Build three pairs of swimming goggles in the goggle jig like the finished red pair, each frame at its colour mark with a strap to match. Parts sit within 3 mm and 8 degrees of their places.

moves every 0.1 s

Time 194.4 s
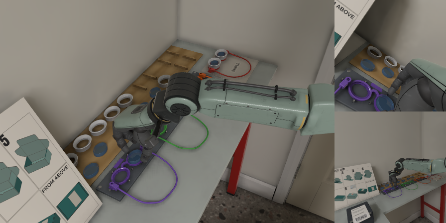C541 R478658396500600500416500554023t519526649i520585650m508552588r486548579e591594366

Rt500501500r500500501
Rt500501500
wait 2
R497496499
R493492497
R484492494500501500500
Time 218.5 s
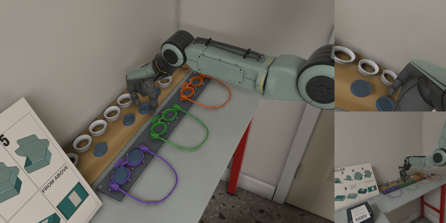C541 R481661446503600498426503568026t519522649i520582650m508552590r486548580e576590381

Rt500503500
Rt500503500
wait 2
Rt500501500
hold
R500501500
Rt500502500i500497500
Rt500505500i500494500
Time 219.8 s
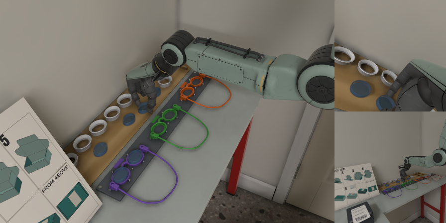C541 R481661447502600498426503568016t519530650i520577652m508552590r486548580e576590381

Rt501509498i502490497m500499496r500500496
Ri501491497
Rt501509498m500500496r500500496
Rm500500496r500500497
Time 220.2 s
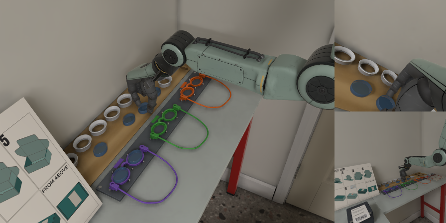C541 R481661446502600498426503568015t519530649i521576650m508552586r486548576e576590381

Rm500500496r500500497
Rm500500496r500501497
R501496500
R501490499t501508498i501493498m500500496r500501497
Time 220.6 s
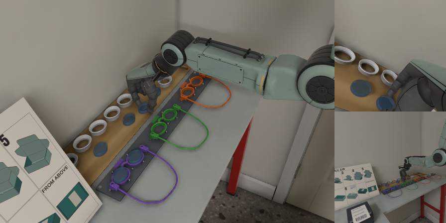C541 R481661446503600498426503568015t519530649i521576650m509552581r486549572e576590381

R503486493m500501497r500501497
R508485484t501507499
R512489477r500501499
R513495473
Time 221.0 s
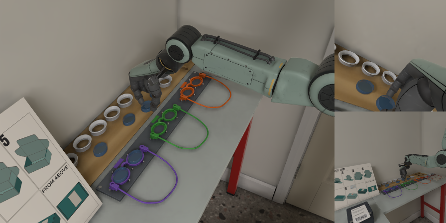C541 R484655440502600498426503568016t519529649i521576650m509553578r486550569e581592376

R514499472i501494499
R514500472m500500501
R513502475r500500501
R510506480499500499500
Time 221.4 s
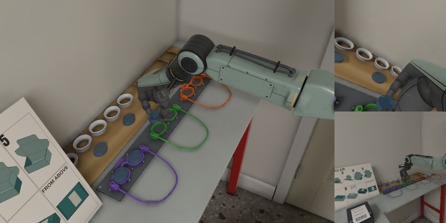C541 R490655429502600499426503568016t519530649i521577650m509553578r486551569e591594369

R507508486
R503508492
R501505496
R501502499
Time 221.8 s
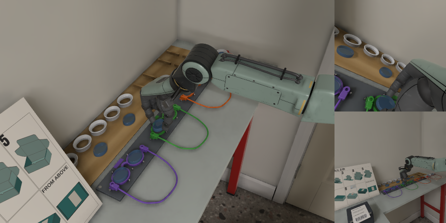C541 R493658424503600498427504568016t519530649i521577650m509553578r486551570e593594367

hold
R500500500
hold
hold
R500501500
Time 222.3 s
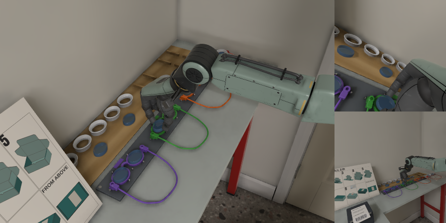C541 R493658424503600498427504568016t519530649i521577650m509553578r486551570e593594367

R500502500500500501500
R500503500
R500503500
R500503500501501500500
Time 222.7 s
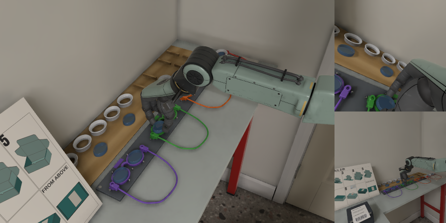C541 R493659424502600498427503568016t519530649i521577650m509553578r486551570e594594367

hold
R500501499
hold
R500501500t502507499
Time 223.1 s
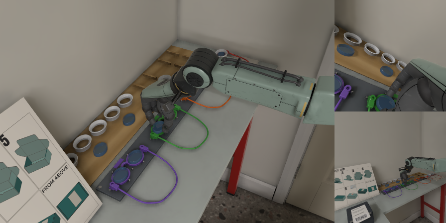C541 R493660424502600499427503568016t519530649i521577650m509553578r486551570e594594367

hold
hold
Rt501505499i500495499
Rt500501500i500499500
Rt500499500i500501500
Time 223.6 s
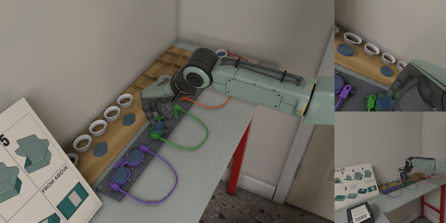C541 R493660424502600499427503568016t520530649i520577650m509553578r486551570e594594367

hold
Rt500499500i500501500
Rt500499500i500501500
Rt500496500i500504500
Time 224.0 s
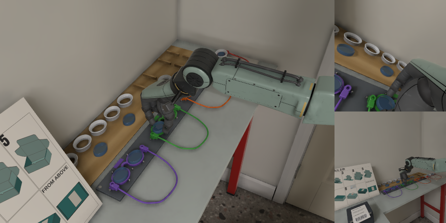C541 R493660424502600499427503568019t520528649i521579651m509553579r486551570e594594367

Rt500494499i499508499m500500502r500499503
Rt500496500i499508499r500499506
Rt500499500i499504500m499500507r500499506
Rt500503500i499500500m499500507r500499506
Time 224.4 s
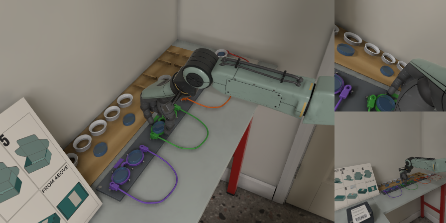C541 R493660424502600499427503568027t519523649i520586650m508553581r486550575e594594367

Rt500504500i500498500m499500507r500499504
Rm500499504r500499503
Rm500500503
hold
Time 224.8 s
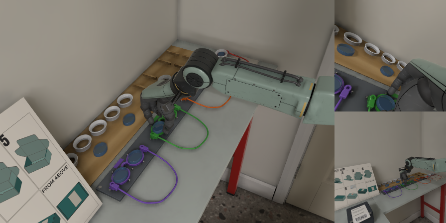C541 R493660424502600499427503568023t520527649i520585650m508552589r486548579e594594367

R500498500
R500492502
R500487506500499500500
R498489519500498500500
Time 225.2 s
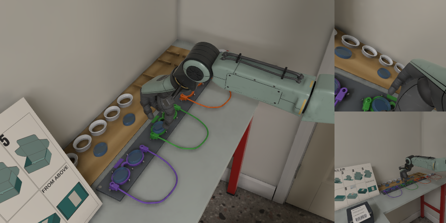C541 R492656426502600499426502568023t520527649i520585650m508552589r486548579e594594367

R496494532500498500500
R495498537500497501500
R496499538500497501500
R497499537500497500500
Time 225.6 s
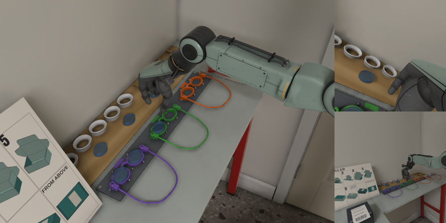C541 R491655440501600498424502565023t520527649i520585650m508552589r486548579e586593374

R497498536501497500500i500501500
R498499537501498501500
R498500536501498501500
R498501531501498500500
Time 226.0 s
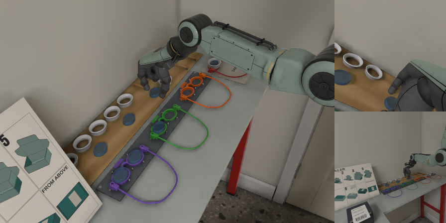C541 R489655458501600499421501561023t520527649i520586650m508553589r486548579e579591383

R498502525501498500500i500499500
R499502517
R500502510
hold
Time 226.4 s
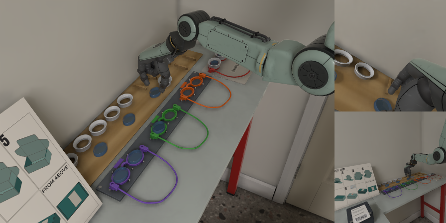C541 R489656465501600499420501560023t520527649i520586650m508553589r486548579e576589389

hold
R500499500
hold
R500500500500499500500
R500501500500496500500
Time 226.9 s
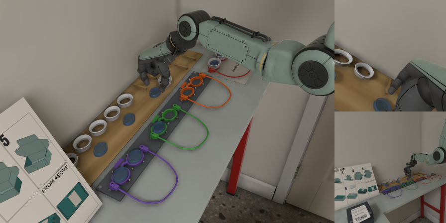C541 R489656465501600500420501559023t520527649i520586650m508553589r486548579e576589389

R500501501500493500500
R500501500500490500500
R501502500500488500500
R501502500499487500500
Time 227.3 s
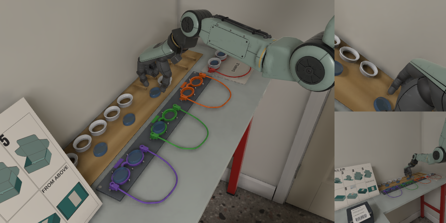C541 R489657465501600500411501545023t520527649i520586650m508553589r486548579e575588391

R501502500499486500500
R500502501500486500500
R500502501500487500500
R501501500500489500500
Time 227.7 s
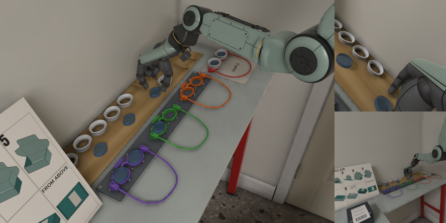C541 R489658465501600500404501527023t520527649i520586650m508553589r486548579e574586396

R501501499499491500500
R501501500499494500500
R500501500500496500500
R500500500
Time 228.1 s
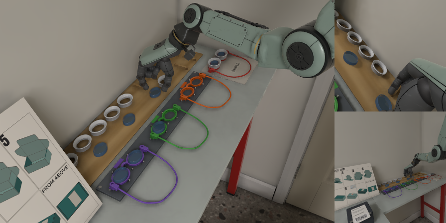C541 R490658465501600500401501517023t520527649i520586650m508553589r486548579e573585398

hold
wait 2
R499501500
R499502500
R499503500
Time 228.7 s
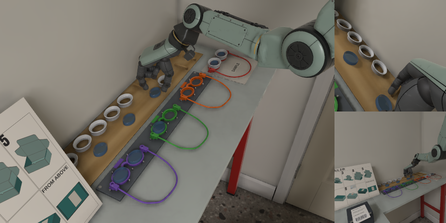C541 R489659465501600500401501517023t520527649i520586650m508553589r486548579e573585398

R500504499500501500500
R500505500
R500505500
R500504501
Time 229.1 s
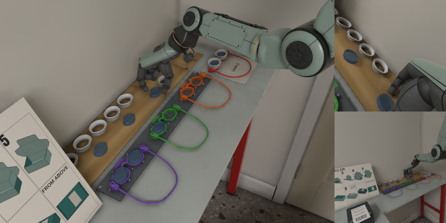C541 R489661465501600500402501518023t520527649i520586650m508553589r486548579e572585399

R500504500
R500503500
R500500500
Ri499500500
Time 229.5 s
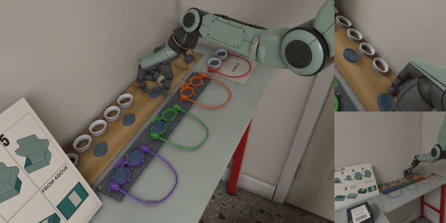C541 R489662465501600500402501518023t520527649i520586650m508553589r486548579e572584399

hold
hold
Rt500499500
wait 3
R500501500
hold
R500502500t500501500i500499500
Rt500505500i501495500
hold
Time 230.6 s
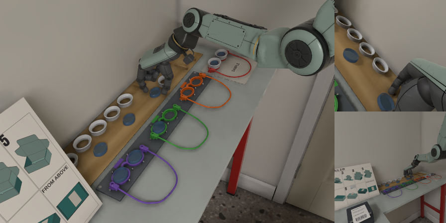C541 R489662465501600500402501518023t520527649i520585650m508552589r486548579e572584399

Ri501495500
Rt500505500i500495500
Rt500505500i500495500
Rt500505500i500494500
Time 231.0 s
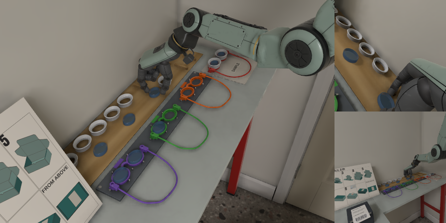C541 R489661465501600500402501518017t520531649i520581650m508552589r486548579e572584399

R501502499t500503499i500497499
Rt500506498i501494498m500500498r500500498
R501501500t500507498i501493498m500500496r500500496
Ri501493498
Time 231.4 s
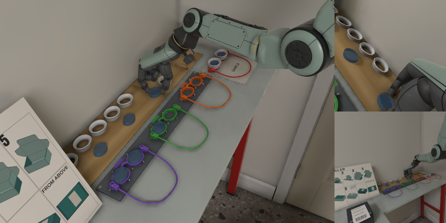C541 R489662465501600500402501518015t519532649i520580650m508553588r486548578e572585399

Rt501507499i501493499m500500496r500500496
Rm500500496r500500497
Rm500500496r500500497
Rm500500496r500501497
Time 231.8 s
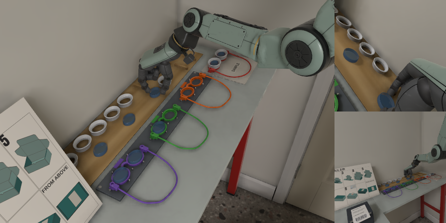C541 R489662465501600500402501518015t519532649i521579650m508553583r487548574e572585399

hold
Rm500500497r500501498
hold
Rm500501498r500501498
R500495500
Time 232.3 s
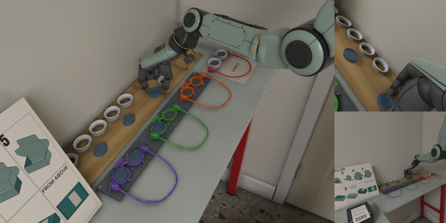C541 R489662465501600500402501518015t519532649i521579650m508553579r486550570e572585399

R502488501
R511485505500501499500
R522485509
R529490512499502500500
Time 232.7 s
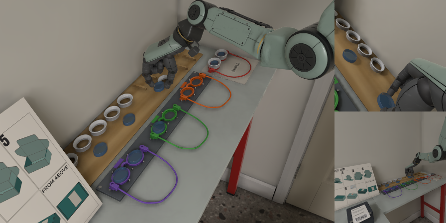C541 R494656467502600500402502519016t519532649i521579650m508554578r486550569e575586397

R532496513499503500500
R533499514500502500500
R534499515500502500500
R534500515500503499500
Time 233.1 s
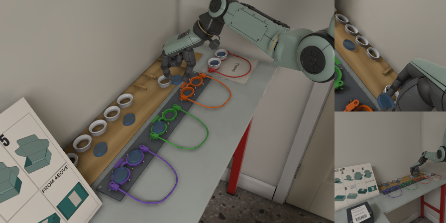C541 R509654473501600499403501522016t519532649i521579650m508554578r486550569e581587397

R533500515
R527503512500502500500
R520506509
R513508506500501499500
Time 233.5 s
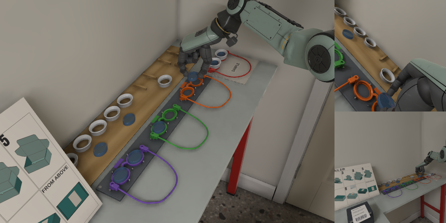C541 R521656479501600499403501525016t519532649i521579650m508554578r486550569e585588397

R508508503
R504505501
R501502500
hold
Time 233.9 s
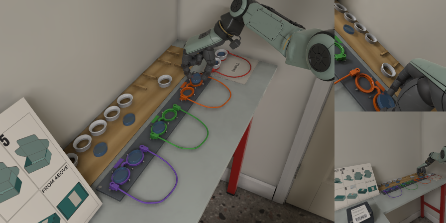C541 R524658480502600499403502526016t519532649i521579650m508554578r486550569e586588398

hold
hold
R500501500
R500502500
R500502499
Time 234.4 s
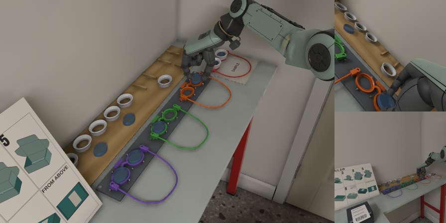C541 R524659480502600499403502526016t519532649i521579650m508554578r486550569e586588398

R500503499
R500503499
R500503499t502507498r500501500
hold
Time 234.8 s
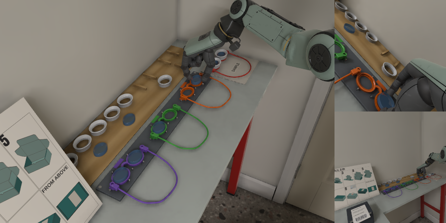C541 R524659479501600500403501526016t520532649i521579650m508554578r486551569e586588398

R500500500
hold
hold
hold
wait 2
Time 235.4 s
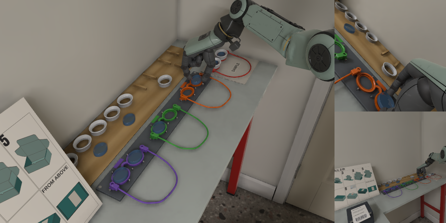C541 R524659479502600500403502526016t520532648i521579650m508554578r486551569e586588398

Rt500505499i500496499
Rt500501500i500499500
Rt500499500i500501500
hold
Rt500499500i500501500
Ri500501500
Rt500497500i499503500
Rt500496500i499504500
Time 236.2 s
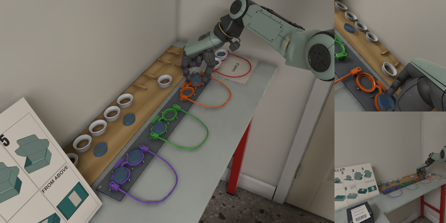C541 R524659479502600499403502526019t520529649i520582650m508554578r486551569e586588398

Ri499504500m500500502r500499503
Rt500499500m500499507r500499506
Rm500500507r500499506
Rm500500504r500499506
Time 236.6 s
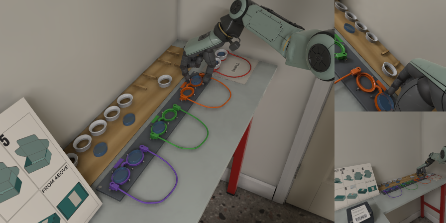C541 R523659479502600499403502526024t520527649i519586651m508553583r486550574e586588398

Rm500500503r500498505
Rm500500503
hold
Rm500500503r500500501
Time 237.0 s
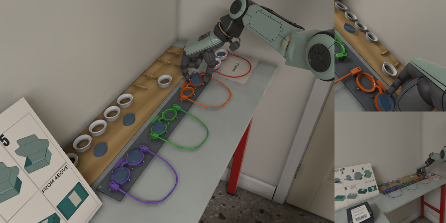C541 R524659479502600499403502526024t520527649i519586651m508553587r487548579e586588398

hold
R500498499m500500502
R500492499
R498487500t500499500
R489486500500498500500
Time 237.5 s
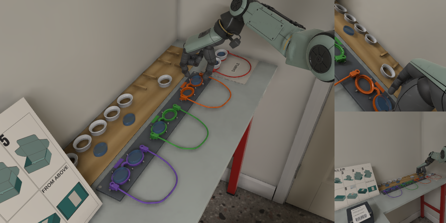C541 R523656479502600500403502526024t520527649i520586651m508553589r487548580e586588397

R478488500500496500500i500501499
R471494501500495500500t500498500i500502499
R467499501500494500500t500499500i500501500
R467501501500493501500t500496500i500504500
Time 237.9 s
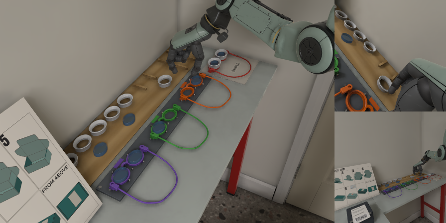C541 R511653479502600500402502518026t520525649i520588650m508553589r487548580e580585402

R469501500500493501500t500497500i500502500
R474503499500495500500t500496500i500503500
R479504500501496500500
R487505500
